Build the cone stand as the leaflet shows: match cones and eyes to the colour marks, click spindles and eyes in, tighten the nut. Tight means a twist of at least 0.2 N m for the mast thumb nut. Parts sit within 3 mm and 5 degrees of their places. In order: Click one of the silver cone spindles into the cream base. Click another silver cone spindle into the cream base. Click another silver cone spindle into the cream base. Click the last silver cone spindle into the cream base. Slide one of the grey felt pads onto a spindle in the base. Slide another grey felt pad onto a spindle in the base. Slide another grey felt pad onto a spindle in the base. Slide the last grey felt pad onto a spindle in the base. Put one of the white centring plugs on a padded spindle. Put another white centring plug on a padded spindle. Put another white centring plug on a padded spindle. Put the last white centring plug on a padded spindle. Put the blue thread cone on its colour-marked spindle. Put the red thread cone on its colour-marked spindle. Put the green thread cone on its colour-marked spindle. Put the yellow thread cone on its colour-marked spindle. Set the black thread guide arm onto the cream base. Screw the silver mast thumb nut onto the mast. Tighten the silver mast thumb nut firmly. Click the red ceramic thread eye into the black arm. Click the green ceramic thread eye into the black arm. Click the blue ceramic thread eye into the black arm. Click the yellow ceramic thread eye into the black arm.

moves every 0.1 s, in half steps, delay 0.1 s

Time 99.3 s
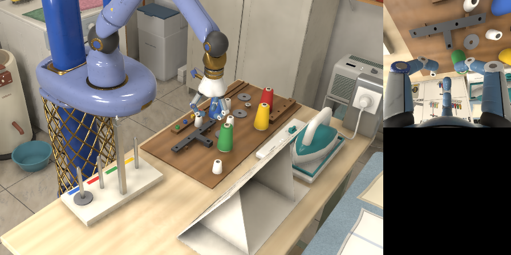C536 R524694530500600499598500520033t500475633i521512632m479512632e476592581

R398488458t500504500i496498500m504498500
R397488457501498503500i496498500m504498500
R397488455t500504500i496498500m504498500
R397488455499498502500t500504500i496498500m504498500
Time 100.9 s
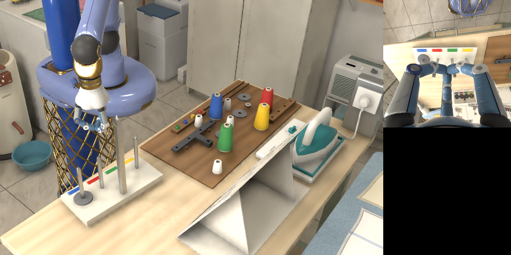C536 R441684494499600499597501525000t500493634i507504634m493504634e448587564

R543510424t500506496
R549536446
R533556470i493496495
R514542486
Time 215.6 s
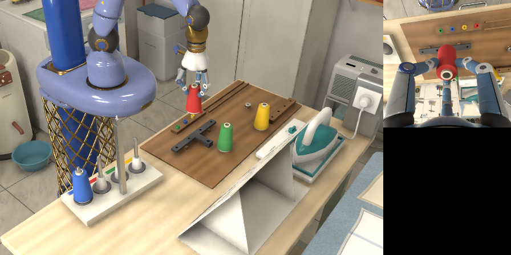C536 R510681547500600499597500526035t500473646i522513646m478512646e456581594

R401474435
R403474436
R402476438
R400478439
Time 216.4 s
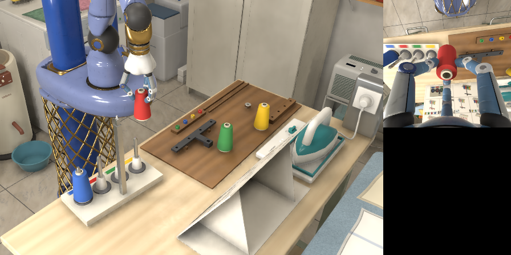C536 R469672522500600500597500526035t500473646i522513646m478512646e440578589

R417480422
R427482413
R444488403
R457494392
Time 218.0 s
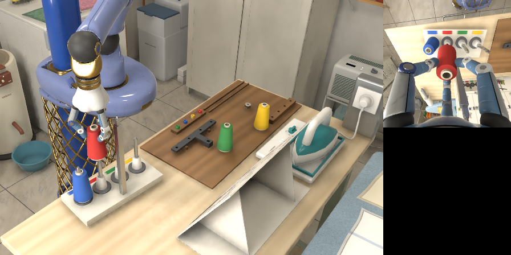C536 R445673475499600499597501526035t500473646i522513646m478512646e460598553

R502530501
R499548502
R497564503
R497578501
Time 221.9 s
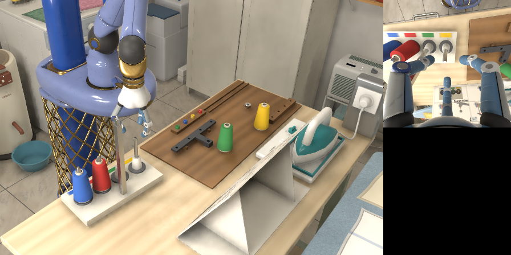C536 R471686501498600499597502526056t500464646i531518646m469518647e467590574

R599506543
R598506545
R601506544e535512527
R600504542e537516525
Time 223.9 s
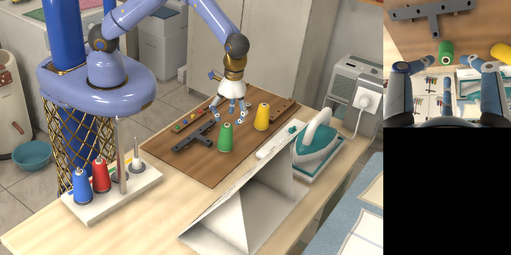C536 R541696532499600499597501526056t500464646i531518646m469518647e493606589

R496548499
R498550499
R498540499
R498528499
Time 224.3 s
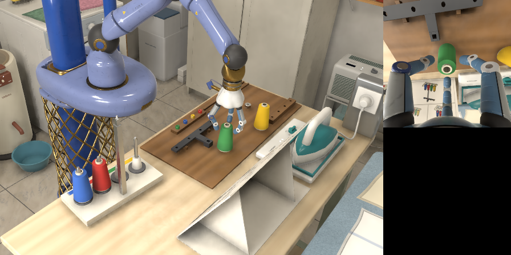C536 R541706531499600499597502526056t500464646i531518646m469518647e495608588

R498514499
hold
hold
Rt500502500i498499500m503498500
Rt500504500i496498500m505497500
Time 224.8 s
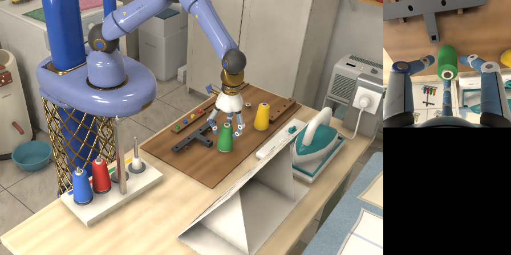C536 R540708531499600499597501526056t500464646i531518646m469518647e496609587

hold
Rt500504500i496498500m505497500
Rt500504500i496498500m505497500
Rt500504500i496498500
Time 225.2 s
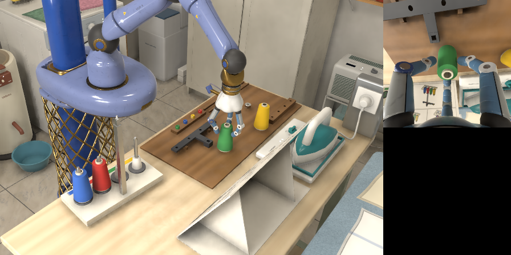C536 R540708531499600499597501526047t500468646i528516646m474515647e496609587

Rt500504500i496498500m505497500
Rt500504500i496498500m505497499
Rt500504500i496498500m501499499
Rt500501500i498499499m503498499
Rt500504498i493496497m508495496
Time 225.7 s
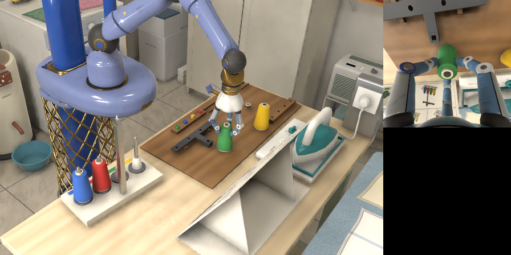C536 R540708531499600499597501526038t500473647i524514647m477513647e496609587

Rt500506497i490494495m512493495
Rt500507497i491494496
R500496500i491495497m510495496
R500492500
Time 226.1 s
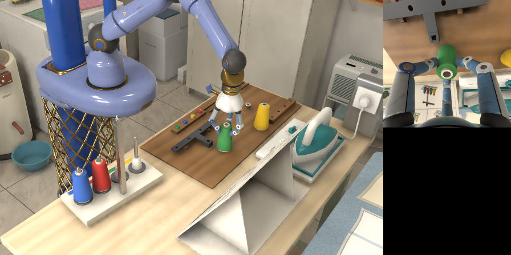C536 R540708531499600499597501526036t500473646i523513646m479512646e496609587

R500486500i491496497
R499482502
R497474501
R498470499
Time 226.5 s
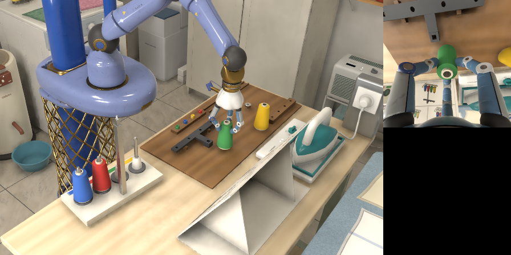C536 R540705532499600499597501526036t500473646i523513646m479512646e495608588

R501478498t500508497i489494495m512493495
R500492500t500509497i487494495m513492495
Rt500510496i486493494m514492494
Rt500510497
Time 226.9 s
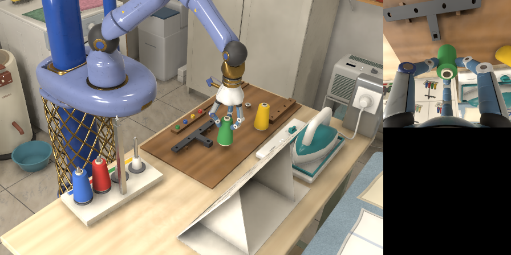C536 R540702531499600499597501526036t500473646i523513646m479512646e494607588

R498494499i487493495
R495464496e491488505
R487432490e480476507
R462416481e465464501
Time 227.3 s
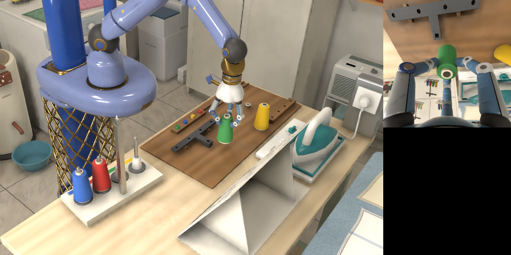C536 R540697531499600499597501526035t500473646i523513646m479512646e493606588

R440420468e455458493
R418440457e454462486
R406460450e455466482
R401470446e459472479
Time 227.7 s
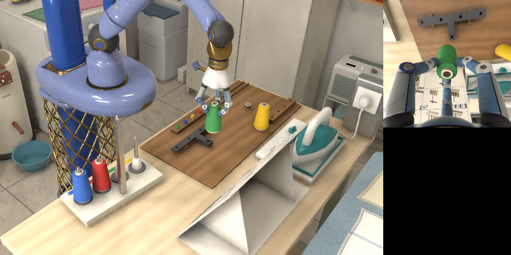C536 R526683524499600499597501526035t500473646i523513646m479512646e485597588

R402472444e462476476
R403470446e464480477
R403468446
R405468447
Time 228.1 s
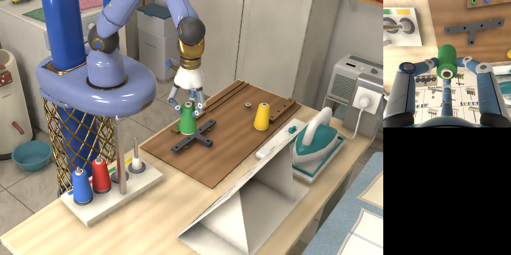C536 R505676512499600499597501526035t500473646i523513646m479512646e476592583

R407470448
R405470447
R403470446
R404472445e483502467
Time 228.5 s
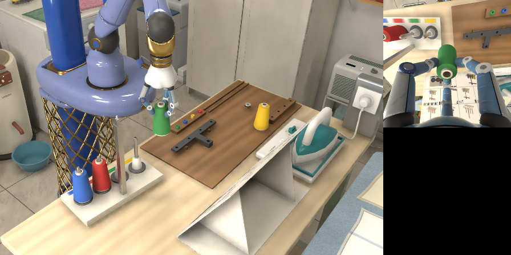C536 R485670501499600499597501526035t500473646i523513646m479512646e468589578

R404474443
R403480446
R403492451
R428522465
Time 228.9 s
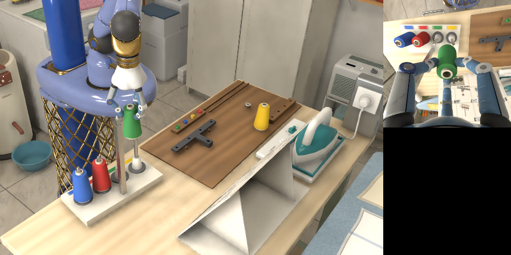C536 R465665490499600499597501526035t500473646i522513646m479512646e464590570

R457548479
R482540491
hold
Rt500510496i487494495m513491494
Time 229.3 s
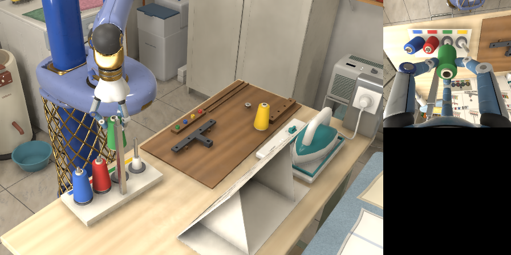C536 R457672486499600499597501526035t500473646i522513646m479512646e462592564

hold
R500500500
R499508502
R500516504
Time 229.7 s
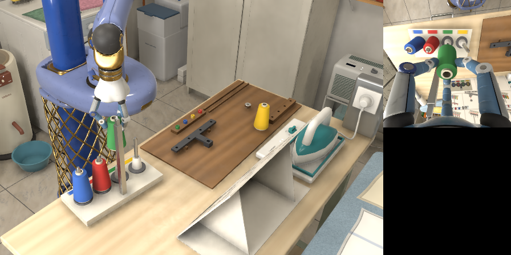C536 R456673486499600499597501526035t500473646i522513646m479512646e462592564

R501524503e512506498
R501532503
R501552503
R501568503
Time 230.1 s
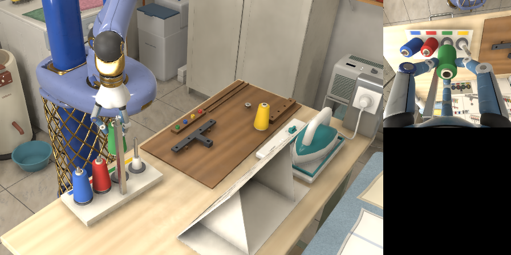C536 R457679487499600499597501526035t500473646i522513646m479512646e464593563

R499578502
R500578500
R500570500e518524477
R500556500
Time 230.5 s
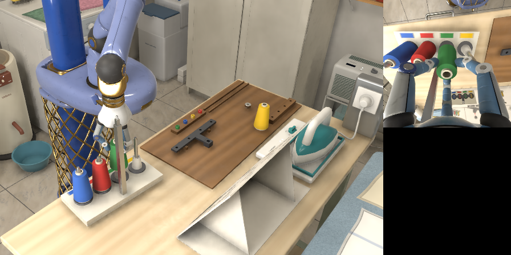C536 R457695487499600500597501526035t500473646i522513646m479512646e466596559

R500540500
R500526500
R500512500
hold
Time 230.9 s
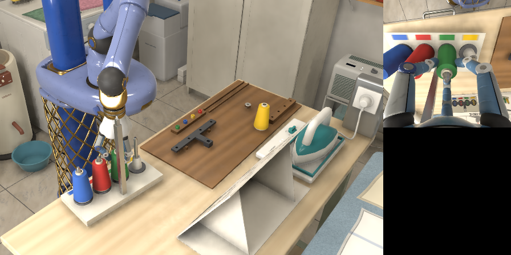C536 R457703487499600499597501526035t500473646i522513646m479512646e469600555

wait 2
Rt500505499i494497498m507496498
Rt500499500i499500500m501500500
R498502499i501500500m499500500
Rt500498500i501501500m499501500
R500502500t500498500i502501500m498501500
Rt500497500i502501500m498501500
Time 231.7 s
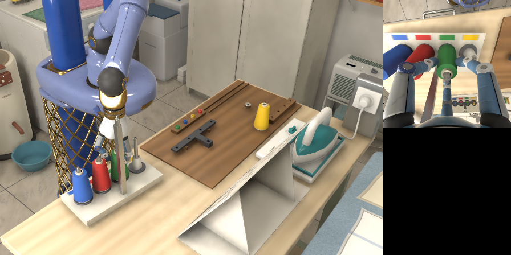C536 R457703487499600499597501526039t500472646i524514646m477513647e469600555

Rt500494500i506504500m492504500
Rt500496500i506503500m493504499
Rt500497500
Ri502501500m498502500
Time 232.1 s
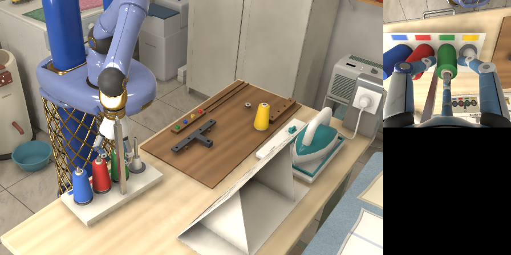C536 R457703487499600499597501526047t500467646i527516646m473515647e469600555

hold
hold
R500462500
R506426502
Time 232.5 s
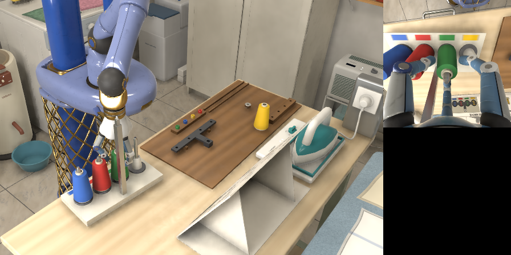C536 R457703487499600499597501526054t500466646i530517646m469518647e469600555

R522410515
R544418530t500498500i501500500m499500500e498470553
R568446546e509476558
R587478556e517484554
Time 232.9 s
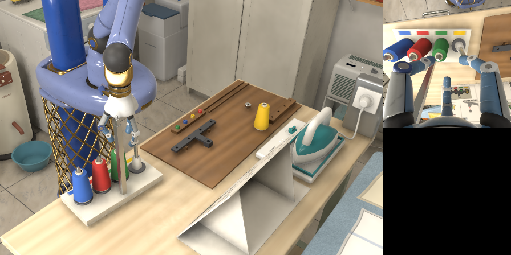C536 R461687490499600499597501526054t500465646i530518646m469518647e467594564

R595500559e519490549
R596506562e518494546
R595508564e520498542
R598506562e521500540
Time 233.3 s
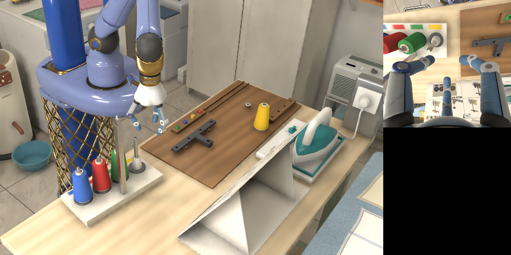C536 R482685503498600499597502526056t500464646i531518646m469518647e470591575

R596506562e522502537
R592508560e524506533
R594508561e526510532
R596508562e528512533
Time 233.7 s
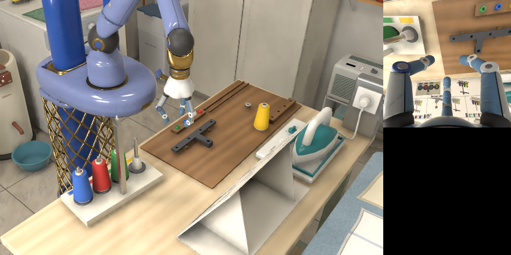C536 R503687516498600499597502526056t500464646i531517646m469518647e475591583

R595506564e529514531
R593504563e527516530
R592502562e530518527
R592502560e533522526
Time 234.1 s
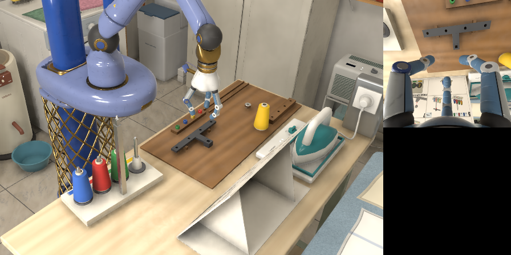C536 R523688529498600499597502526056t500464646i531518646m469518647e481594590

R592506560e535526525
R593508563e536530523
R593506565e534532522
R591502564e535534520
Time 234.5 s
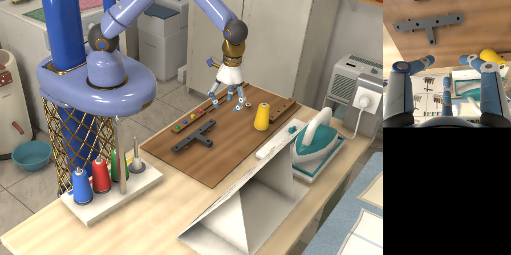C536 R542689542498600499597502526056t500464646i531518646m469518647e489600596

R592502562e536540517
R593504563e538546513
R594508561e540552507
R591510558e542556502
